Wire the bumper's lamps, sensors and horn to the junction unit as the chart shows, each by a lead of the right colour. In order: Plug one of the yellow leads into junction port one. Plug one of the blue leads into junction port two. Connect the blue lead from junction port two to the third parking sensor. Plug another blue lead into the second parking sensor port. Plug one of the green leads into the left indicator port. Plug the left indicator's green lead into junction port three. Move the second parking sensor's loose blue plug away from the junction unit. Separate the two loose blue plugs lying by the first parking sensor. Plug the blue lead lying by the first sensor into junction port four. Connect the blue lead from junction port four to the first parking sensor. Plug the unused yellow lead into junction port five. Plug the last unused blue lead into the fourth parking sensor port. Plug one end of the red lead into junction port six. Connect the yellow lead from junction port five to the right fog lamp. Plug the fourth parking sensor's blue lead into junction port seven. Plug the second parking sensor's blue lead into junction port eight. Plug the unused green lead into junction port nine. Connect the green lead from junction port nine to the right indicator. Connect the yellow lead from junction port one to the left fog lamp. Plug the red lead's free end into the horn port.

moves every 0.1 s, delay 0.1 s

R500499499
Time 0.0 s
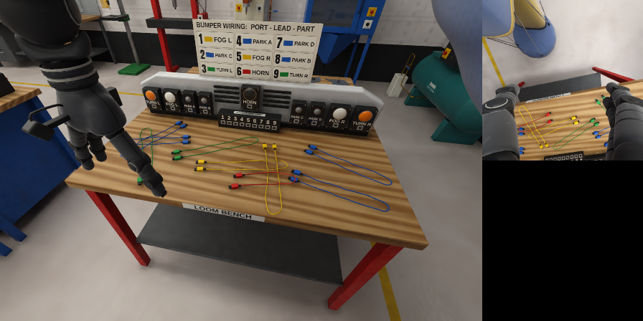C541 R441572325500600500411500545152t500408677i515590678m485590678e550479327 E527541

R500498499
R500495499e502496500
R500490498e502492501
R500486498e502487501
R500482498e501484501
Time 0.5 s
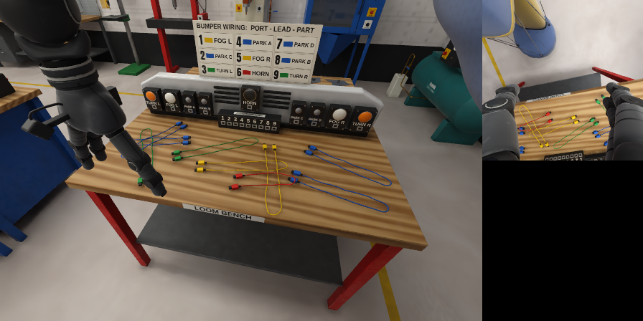C541 R441572325500600500411500545152t500408677i515590678m485590678e550479327 E527541

R500478499e502480500
R500475499e502478499
R500474499e502478499
R500475499e502479500
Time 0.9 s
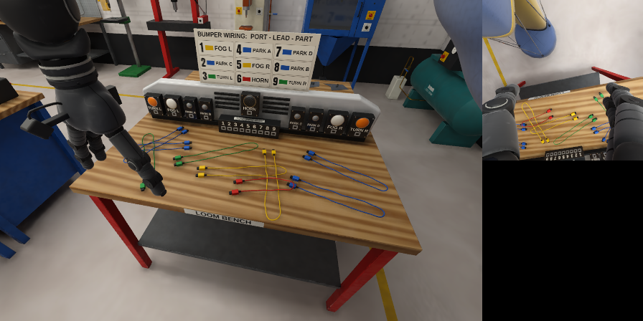C541 R442571325500600500411501545152t500408677i515590678m485590678e550479326 E527541

R500478499e501480501
R500478499e501479500
R500479498e501480500
R500480498e502481501
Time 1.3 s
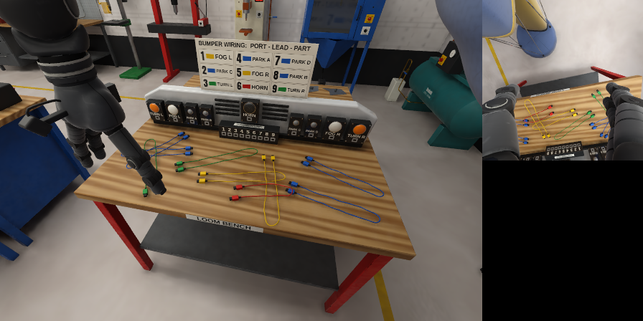C541 R442570325500600500411501545152t500408677i515590678m485590678e550478326 E527541

R500479498e501481501
R500478499e501480501
R499477499e501480501
R499477499e501479500
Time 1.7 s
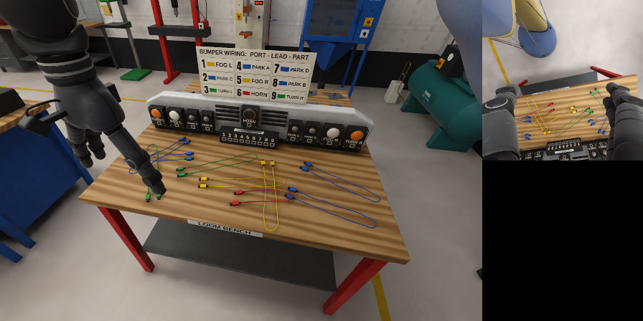C541 R442570325500600500411501545152t500408677i515590678m485590678e550478326 E527541

R500478498e502480500
R500479498e502481501
R500480499e502481501
R500480499e502481501
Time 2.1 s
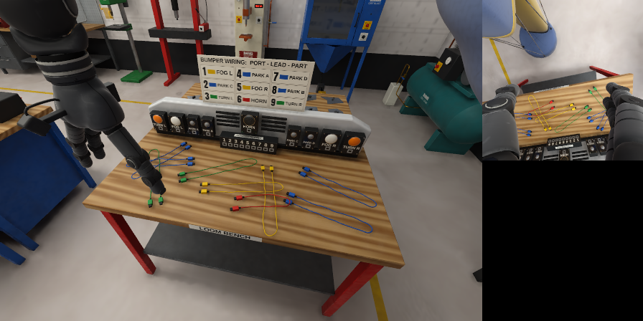C541 R441570325500600500411501545152t500408677i515590678m485590678e550478326 E527541

R500478498e502480500
R500479498e502480501
R500478499e502480501
R500478499e502480501
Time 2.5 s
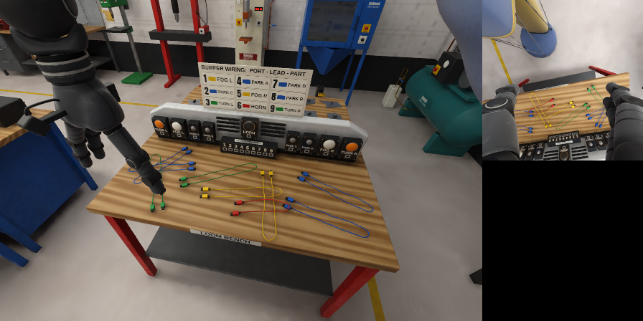C541 R441570325500600500411500545152t500408677i515590678m485590678e550478326 E527541

R500477498e502479500
R500478498e501479500
R500478498e501480501
R500478499e502480501
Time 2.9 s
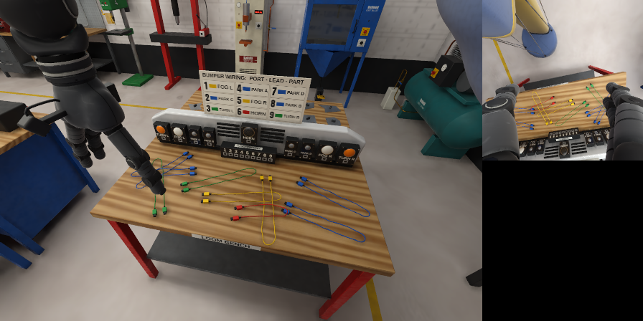C541 R442570325500600500411501545152t500408677i515590678m485590678e550478326 E527541

R500478499e502480501
R500478499e501480501
R499479498e501480501
R499482498e501481502
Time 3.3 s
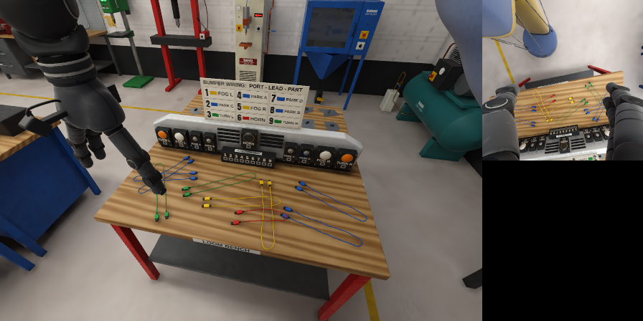C541 R442571325500600500411501545152t500408677i515590678m485590678e550479326 E527541

R500486498e502485502
R500490498e502490501
Re502496501
R500497499
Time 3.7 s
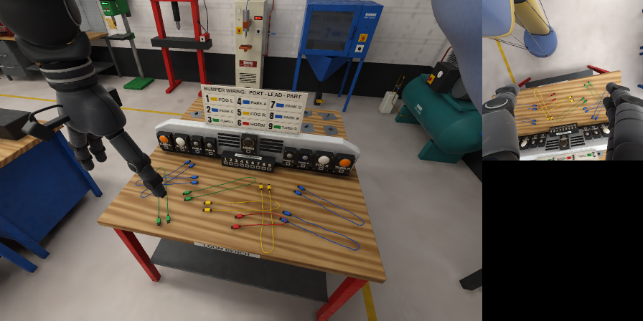C541 R441572325500600500411501545152t500408677i515590678m485590678e550479327 E527541

hold
hold
hold
B500501501
B503505509
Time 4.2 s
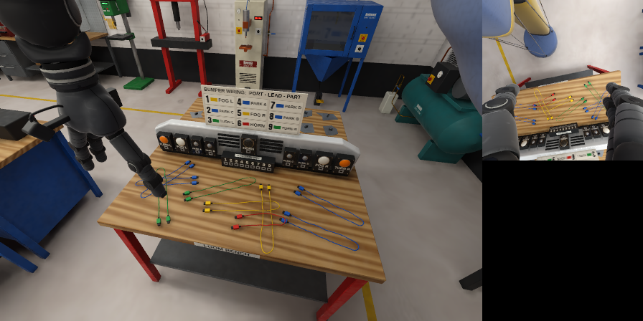C541 R441572325500600500411501545152t500408677i515590678m485590678e550479327 E527541

B507511521
R498500501 B510518534
B513524545
B517530556
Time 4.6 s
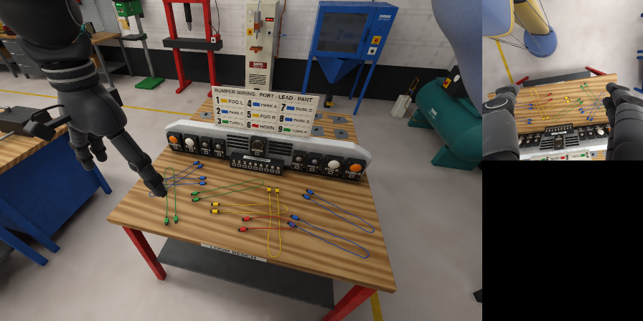C541 R441572326500600500411500545152t500408677i515590678m485590678e548480328 E527541

B519535565
B520539572
B521542576
B522543578
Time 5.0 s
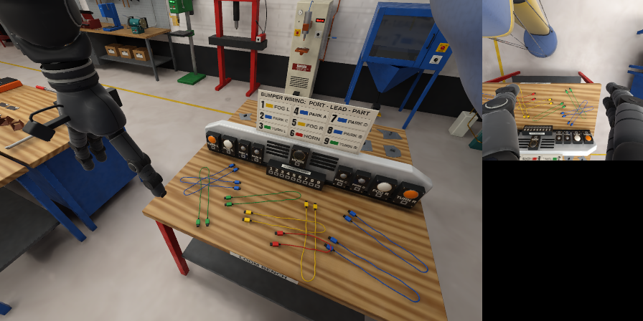C541 R441572325500600499411500545152t500408677i515590678m485590678e549479327 E527541

B522542577
B521540573
B519537568
B517533560
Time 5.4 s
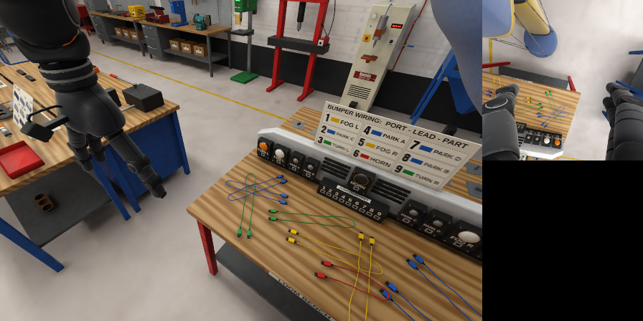C541 R441572325500600499411501545152t500408677i515590678m485590678e550479326 E527541

B515527549
B512521538
B507514526
B503507513
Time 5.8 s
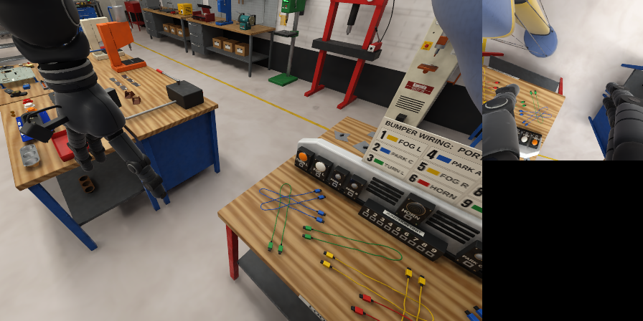C541 R442573324501600499411501545152t500408677i515590678m485590678e551479325 E527541

hold
hold
hold
hold
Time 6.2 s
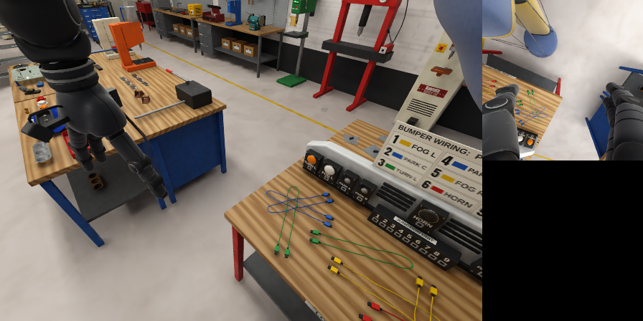C541 R442572325500600500411500545152t500408677i515590678m485590678e550479327 E527541

hold
hold
hold
hold
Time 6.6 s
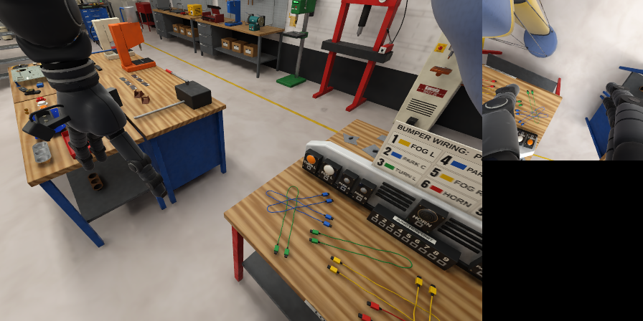C541 R441572325500600499411501545152t500408677i515590678m485590678e550479327 E527541

hold
E487502
E462507
E428514
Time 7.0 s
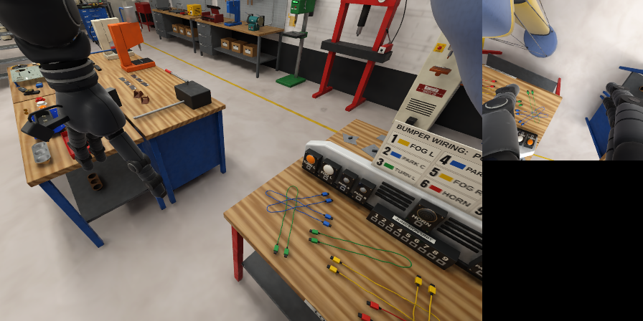C541 R441572325500600500410500544152t500408677i515590678m485590678e549479327 E527542

E395520
E371525
E360527
E363527
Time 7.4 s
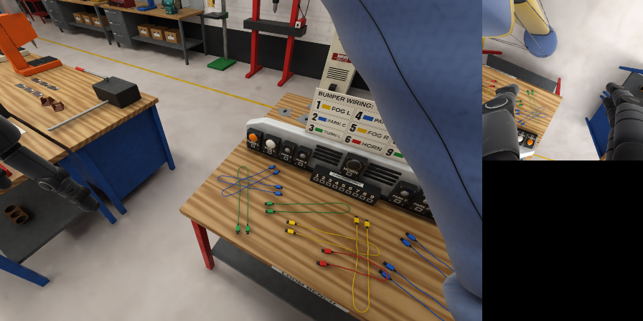C546 R410571297500600500400501508152t500408677i515590678m485590678e510478339 E505546

E381523
E411517
E447510
hold
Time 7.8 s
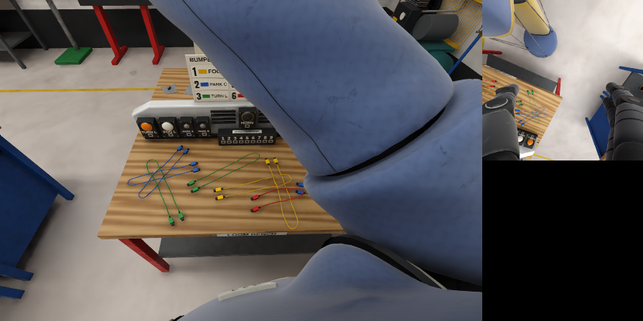C551 R389569243501600500410501456152t500408677i515590678m485590678e453476330 E475552

hold
hold
hold
hold
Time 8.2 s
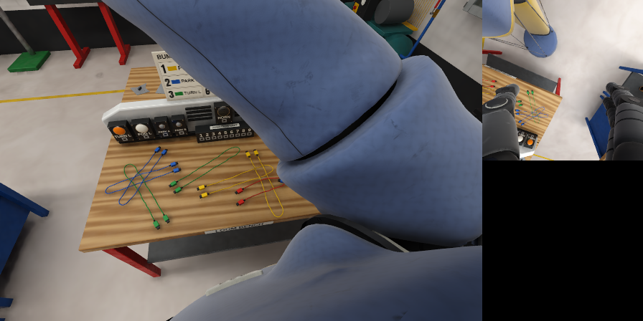C552 R388569234501600500414501449152t500408677i515590678m485590678e445476326 E470553

hold
Rt500497497i500511495m500500498
Rt500501500i500520490m500490503
Rt500525508i500520489m500478506
Rt500527509i500519488m500478506
Rt500527507i500518486m500478504
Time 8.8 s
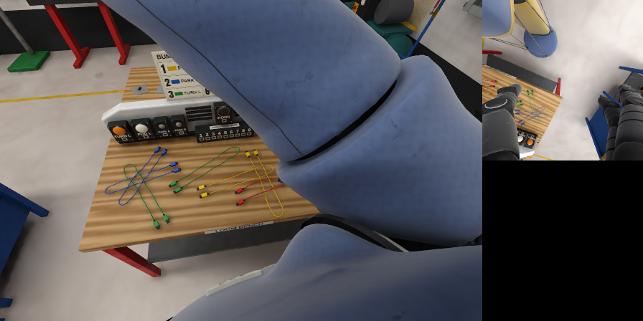C552 R388569234501600500414500449151t500419680i515609669m485577682e445476326 E470553

Rt500521504i500515488m500478503
Rt500516502m500478501
Rt500513501m500478500
Rt500508500m500480499
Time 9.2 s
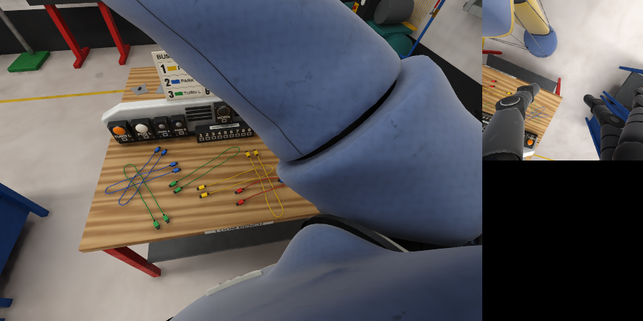C552 R388569234501600500414500449119t500446686i515625656m485550685e445476326 E470553

Rt500507499m500484498
Rt500507499m500488498
Rt500507499m500492497
Rt500507498m500494497
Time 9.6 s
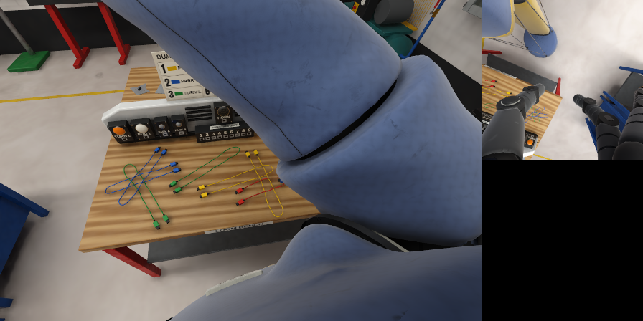C552 R388569234501600500414501449101t500455685i515626656m485531683e445476326 E470553

Rt500507498m500495497
Rt500507498m500495497
R502498498t500508497
Rt500508497
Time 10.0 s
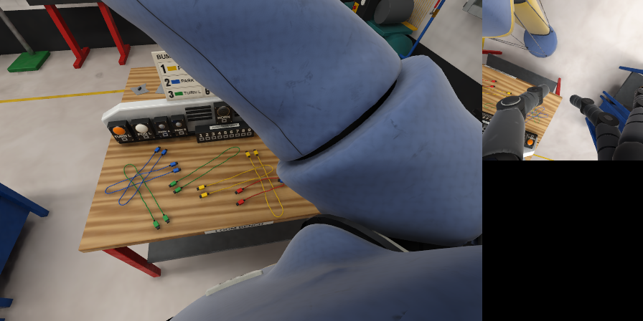C552 R388569234501600500414501449089t500464683i515626656m485524679e445476326 E470553

Rt500508496
Rt500508496
hold
R504504503500498500500t500503498e506494504
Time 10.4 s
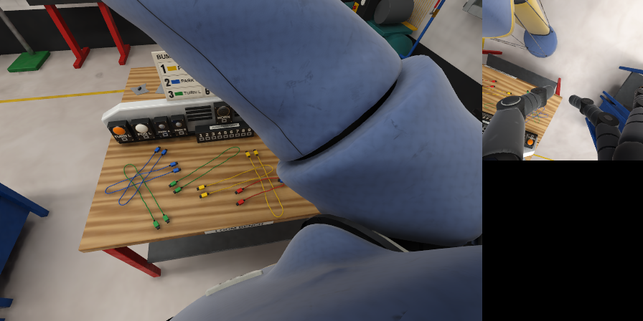C552 R388568233501600500414501449078t500474678i515626656m485523679e445476326 E470553

R508511511501495500500e517482506
R512519521501492501500e527472509
R518528531501489501500e533471513
R521533538501487501500e528485522
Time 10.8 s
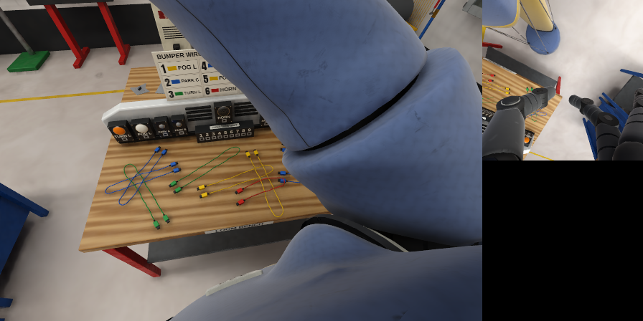C552 R392575240500600502419501441076t500476677i515626656m485523679e451469327 E470553

R522536540501485501500e519504531
R521537541501485501500e515513534
R521538540502485500500
R521537539502485501500
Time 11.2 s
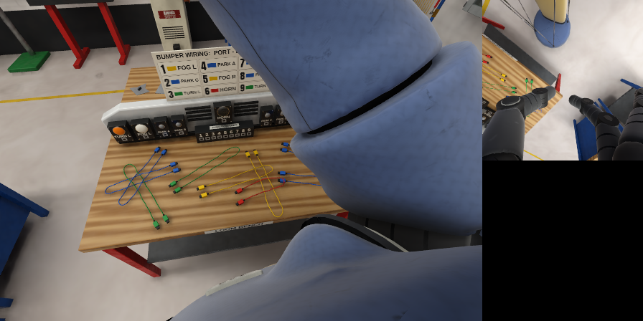C552 R400591258498600504434502425076t500476677i515626656m485523679e460467338 E470553

R522536538502485501500
R521534536502486501500
R518531532502488501500e513522531
R516528530502489501500e512524530
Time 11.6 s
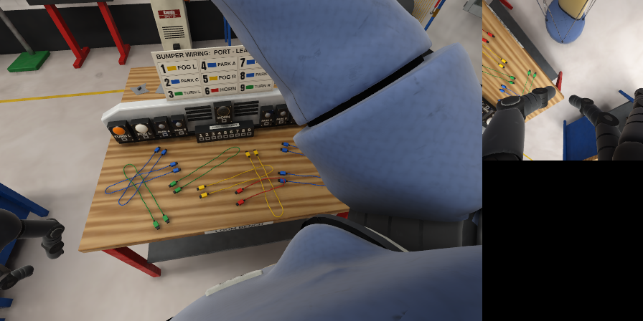C552 R409607274496600505451503413076t500476677i515626656m485523679e466474351 E470553

R517531533502488501500e515523530
R519535537502487501500e519522531
R520537539502486502500e523524533
R520536539502485502500e526526534
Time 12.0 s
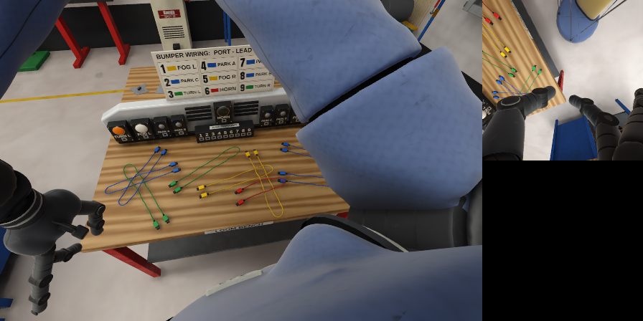C552 R416621289493600506468504405076t500476677i515626656m485523679e472484364 E470553

R521536539502485502500e528528534
R521537539502485502500e532529535
R521537538501486502500e535530533
R520537539501486502500
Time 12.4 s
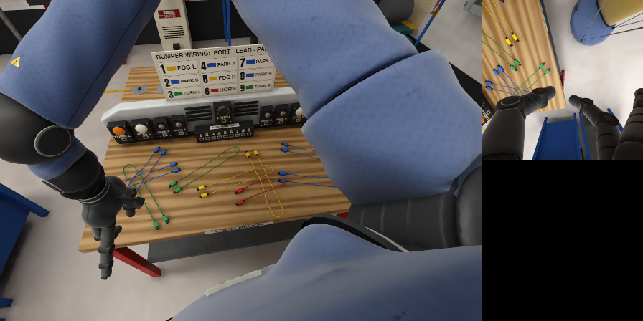C552 R425638307489599506490505401076t500476677i515626656m485523679e483495378 E470553

R520537540502485502500
R521537540502485502500
R521537539501485502500e548534527
R520537539501486502500e551533525
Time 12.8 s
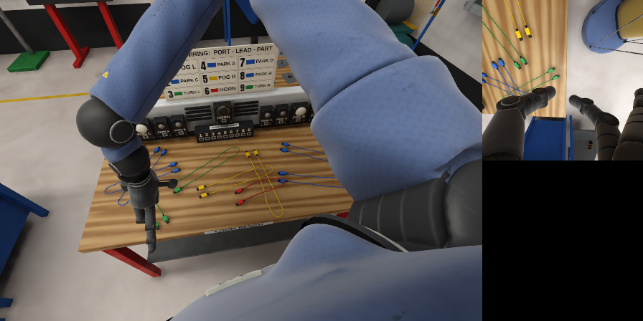C553 R434654324486599504512506401076t500476677i515626656m485523679e500509391 E470553

R520536540501486502500e555533523
R521537540501485502500e557533520
R521537540501485503500e557531516
R520537539500485503500
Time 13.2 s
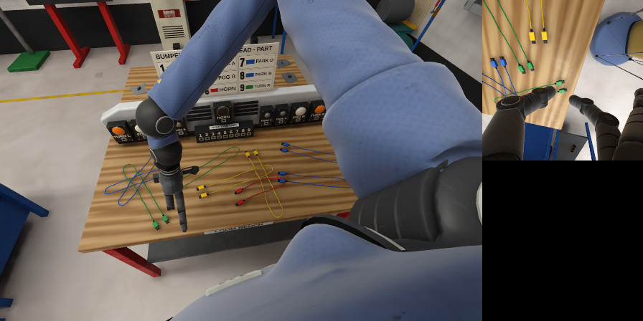C553 R442670341483598501534507406076t500476677i515626656m485523679e522523400 E470553

R520536539500485502500
R520536540501486502500e545524506
R520536540501486503500e543521504
R520537540500485503500e542530502
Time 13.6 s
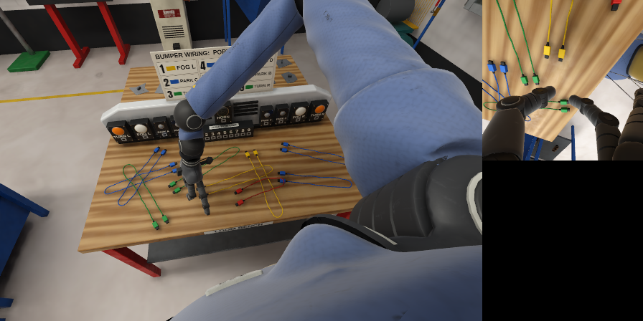C553 R450687359480598496553508416076t500476677i515626656m485523679e541534404 E470553

R520535539500485502500e550544501
R519533537500487502500
R516526531500490502500e544546495
R511520521500492501500e537545494
